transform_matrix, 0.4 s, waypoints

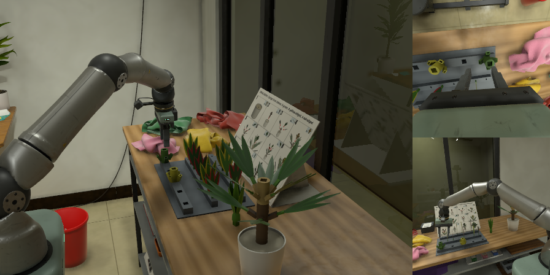R 496 513 128, 1 12 -99, 1 99 12, 47. Base. Camera 230 -918 703, 26 89 -37, 96 -29 -2
matrix: -1.000 0.006 0.006 0.496 0.007 0.992 0.122 0.513 -0.005 0.122 -0.992 0.128; gripper: 0.047
base: 0.000 0.000 0.000

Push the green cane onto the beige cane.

matrix: -1.000 0.006 0.005 0.497 0.006 1.000 0.004 0.544 -0.004 0.004 -1.000 0.103
